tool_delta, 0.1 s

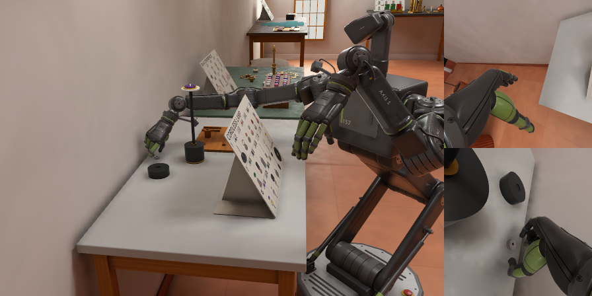R -293 691 1559, -36 92 14, -37 0 -93, 32, tips 16 12 115, 17 74 108, 6 44 74, -10 40 66, -21 39 59. L 211 412 950, 0 100 0, 82 0 57, 96, tips 15 12 123, 21 -106 124, 4 -106 125, -13 -107 122, -28 -104 102. Base. Camera 708, -1 40 92, 100 3 0

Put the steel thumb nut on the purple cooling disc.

R504501508500500500493t500504495i500498500m500500500r500500500l500500500 L500500500 B500500500
